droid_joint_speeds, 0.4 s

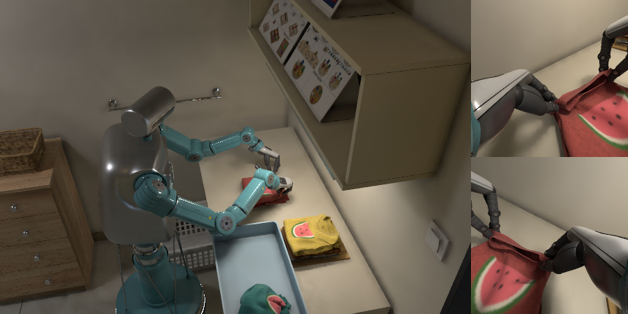R joints 59 8 -46 74 28 -63 49, 642 -2 59, 1 37 -93, 100 3 2, 0, tips 15 36 126, 22 51 126, 4 51 125. L joints 47 12 -17 82 30 -72 22, 642 141 59, 0 -38 -93, -100 4 -2, 0, tips 15 -38 126, 22 -51 126, 4 -50 126. Torso joints 262. Base. Camera 177 -1434 1378, 14 79 -60, 98 -20 -3

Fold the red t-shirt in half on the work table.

[0.00, -0.02, 0.00, -0.05, 0.01, 0.02, -0.02, 1.00, 0.000, 0.000, 0.000, 0.000, 0.000, 0.000, 0.000, 0.000, 0.000, 0.01, -0.01, 0.00, -0.05, 0.01, 0.02, -0.02, 1.00, 0.000, 0.000, 0.000, 0.000, 0.000, 0.000, 0.000, 0.000, 0.000, 0.000, 0.000, 0.000, 0.000]
